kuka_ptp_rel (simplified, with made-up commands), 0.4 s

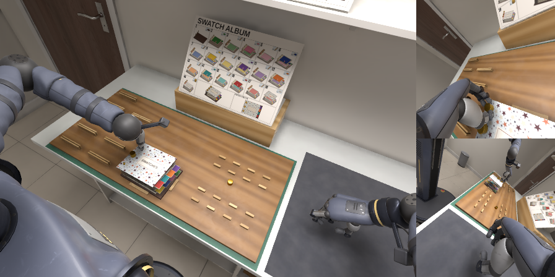R joints 69 74 -80 77 124 -79 -94, 465 -433 114, 0 0 -100, 0 100 0, 17, tips 17 24 107, 17 69 107, 6 43 74, -10 40 66, -21 39 60. L joints 85 43 -109 124 46 -99 132, 453 210 90, -1 0 -100, -69 -72 0, 14, tips 16 -31 125, 24 -59 126, 7 -60 125, -10 -40 66, -21 -39 59. Torso joints 706. Base. Camera 92 -241 748, 58 29 -76, 48 -87 3

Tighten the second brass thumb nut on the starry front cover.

R: PTP_REL {A1 0.03, A2 -0.14, A3 0.00, A4 -0.24, A5 0.00, A6 -0.12, A7 -0.04}
R: GRIP(17.4)
L: PTP_REL {A1 6.68, A2 15.66, A3 -9.32, A4 4.64, A5 -12.16, A6 36.64, A7 -43.34}
L: GRIP(0.0)
L: SET_thumb({thumb_x 0.4, thumb_y -9.9, thumb_z -3.6})
L: SET_index({index_x -1.0, index_y 5.6, index_z -2.5})
L: SET_middle({middle_x -0.2, middle_y 5.3, middle_z -2.2})
L: SET_ring({ring_x 0.1, ring_y -0.1, ring_z -4.8})
L: SET_little({little_x 0.9, little_y -0.5, little_z -2.8})
